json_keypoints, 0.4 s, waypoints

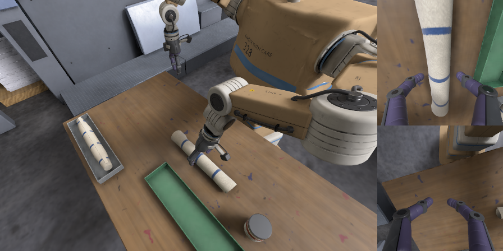R 358 -231 142, 0 0 -100, 0 100 0, 28, tips 0 -23 146, 0 22 146. L 429 179 36, 19 -13 -97, 94 30 14, 66, tips 0 41 146, 0 -41 147. Base. Camera 561 461 596, -21 -60 -77, -92 39 -6
{"right": {"points": [358.4, -231.7, 262.4, 358.3, -255.2, 142.3, 358.5, -207.3, 142.5], "thumb": [0.0, -22.7, 146.2], "index": [0.0, 21.9, 146.4]}, "left": {"points": [406.8, 194.1, 153.0, 469.7, 191.9, 42.2, 388.7, 166.0, 30.0], "thumb": [0.0, 41.5, 146.0], "index": [0.0, -41.1, 146.8]}, "base": [0.0, 0.0, 0.000]}

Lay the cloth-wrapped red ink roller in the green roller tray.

{"right": {"points": [358.6, -232.1, 262.4, 358.4, -255.0, 142.2, 358.5, -207.3, 142.6], "thumb": [0.0, -23.2, 145.6], "index": [0.0, 21.7, 146.4]}, "left": {"points": [407.7, 193.1, 144.8, 469.4, 190.5, 33.9, 391.1, 165.5, 22.0], "thumb": [0.0, 38.9, 146.0], "index": [0.0, -38.4, 146.8]}}
